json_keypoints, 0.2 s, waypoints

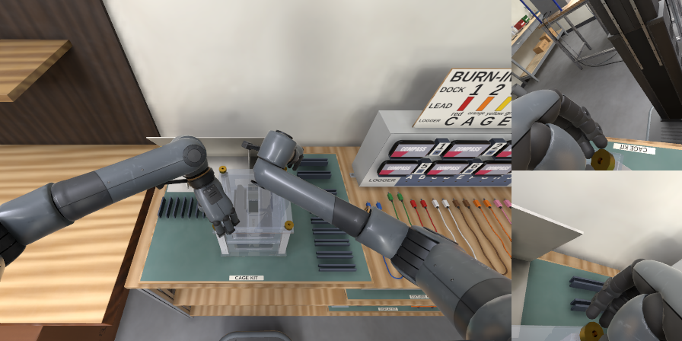R 604 -96 228, 0 0 -100, 85 -53 0, 28, tips 17 24 124, 25 68 125, 6 69 125, -14 64 121. L 407 99 229, 0 0 -100, 76 65 0, 28, tips 18 -23 124, 25 -68 125, 6 -67 124, -14 -63 121. Base. Head -1 52. Camera 127 -1 816, 62 -1 -78, -1 -100 0
{"right": {"points": [603.1, -96.4, 347.9, 583.2, -83.1, 227.9, 624.1, -108.8, 228.0], "thumb": [16.8, 23.7, 124.0], "index": [25.4, 67.8, 125.0], "middle": [5.6, 69.2, 124.7], "ring": [-14.1, 64.5, 121.1]}, "left": {"points": [407.2, 98.6, 348.5, 425.2, 114.5, 228.5, 389.0, 83.5, 228.5], "thumb": [17.6, -23.3, 123.6], "index": [25.4, -67.7, 124.9], "middle": [5.6, -67.3, 124.5], "ring": [-14.0, -62.8, 120.9]}, "base": [0.0, 0.0, 0.000], "head": [-0.011, 0.900]}

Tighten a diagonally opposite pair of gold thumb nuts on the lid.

{"right": {"points": [601.6, -95.5, 348.8, 577.2, -92.2, 228.7, 626.5, -97.5, 228.8], "thumb": [16.9, 22.9, 123.0], "index": [26.0, 69.2, 125.0], "ring": [-14.7, 68.1, 121.1]}, "left": {"points": [406.6, 98.7, 348.4, 415.8, 120.7, 228.4, 396.7, 77.4, 228.3], "thumb": [16.8, -24.8, 123.6], "index": [25.9, -68.7, 124.9], "middle": [5.6, -68.2, 124.5], "ring": [-14.7, -68.6, 120.9]}, "base": [-0.1, 0.0, 0.001]}
